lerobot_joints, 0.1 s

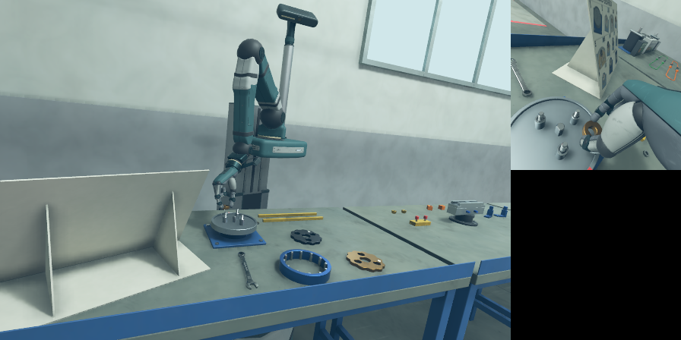R joints 66 45 142 -49 29, 251 -353 100, 32 -2 -95, 3 -100 3, 15, tips 14 26 124, 16 66 125, 6 45 63. Torso joints 828. Base. Camera 1010 -874 404, -75 63 -18, 63 77 10
{"j1.pos": 65.8, "j2.pos": 44.8, "j3.pos": 142.1, "j4.pos": -49.2, "j5.pos": 28.6, "grip.pos": 15, "thumb_x.pos": 13.9, "thumb_y.pos": 25.9, "thumb_z.pos": 123.9, "index_x.pos": 15.8, "index_y.pos": 66.1, "index_z.pos": 125.0, "middle_x.pos": 6.2, "middle_y.pos": 45.0, "middle_z.pos": 62.7, "t1.pos": 827.5, "forward.pos": 0.0, "left.pos": 0.0, "turn_left.pos": 0.0}

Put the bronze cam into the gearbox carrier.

{"j1.pos": 62.7, "j2.pos": 43.0, "j3.pos": 141.5, "j4.pos": -47.0, "j5.pos": 26.5, "grip.pos": 0, "thumb_x.pos": 14.5, "thumb_y.pos": 35.5, "thumb_z.pos": 121.9, "index_x.pos": 16.1, "index_y.pos": 56.7, "index_z.pos": 122.2, "middle_x.pos": 6.2, "middle_y.pos": 45.0, "middle_z.pos": 62.6, "t1.pos": 827.5, "forward.pos": 0.0, "left.pos": 0.0, "turn_left.pos": 0.0}
